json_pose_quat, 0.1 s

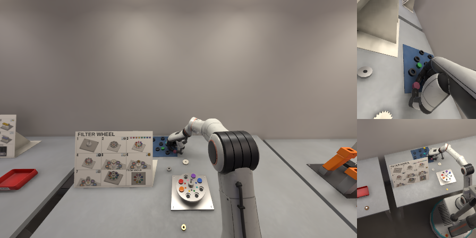R 695 162 4, 0 0 -100, 51 86 0, 9, tips 25 44 155, 25 88 157, 9 62 105, -14 57 93, -30 56 84. Base. Camera 33 154 629, 88 -2 -47, -3 -100 0
{"arm": {"position": [0.695, 0.162, 0.004], "rotation": [0.000, 0.263, 0.965, 0.000], "gripper": 0.009, "thumb": [0.025, 0.044, 0.155], "index": [0.025, 0.088, 0.157], "middle": [0.009, 0.062, 0.105], "ring": [-0.014, 0.057, 0.093], "little": [-0.030, 0.056, 0.084]}, "base": [0.000, 0.000, 0.000]}

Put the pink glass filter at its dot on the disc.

{"arm": {"thumb": [0.025, 0.045, 0.153], "index": [0.025, 0.084, 0.155], "middle": [0.009, 0.062, 0.102], "ring": [-0.014, 0.057, 0.090], "little": [-0.029, 0.056, 0.082]}}
